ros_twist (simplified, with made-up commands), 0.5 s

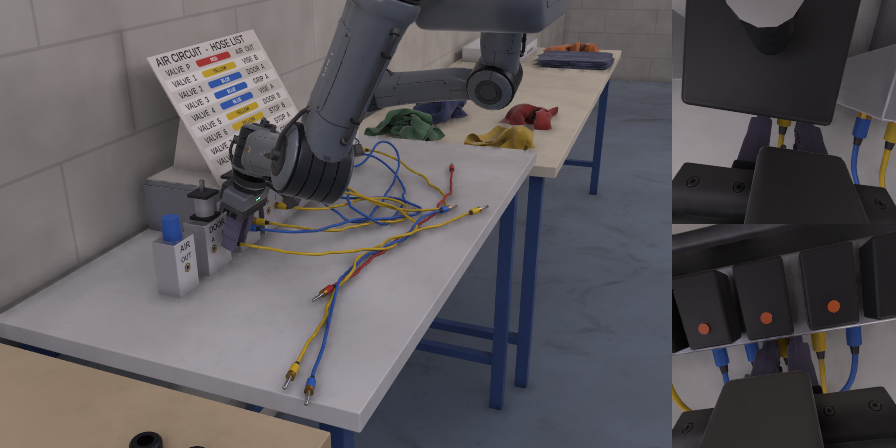R 495 -338 61, 35 0 -94, 0 -100 0, 13. L 487 9 58, 34 0 -94, 0 -100 0, 26. Base. Camera -253 1106 625, 40 -83 -38, -91 -42 -3

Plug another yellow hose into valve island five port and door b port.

right_twist: {linear: {x: 0.001, y: 0.000, z: 0.000}, angular: {x: 0.00, y: 0.01, z: 0.00}}
right_gripper: {position: 0.028}
left_twist: {linear: {x: 0.000, y: -0.001, z: 0.001}, angular: {x: 0.00, y: 0.00, z: 0.00}}
left_gripper: {position: 0.026}
cmd_vel: {linear: {x: 0.000, y: 0.000}, angular: {z: 0.000}}
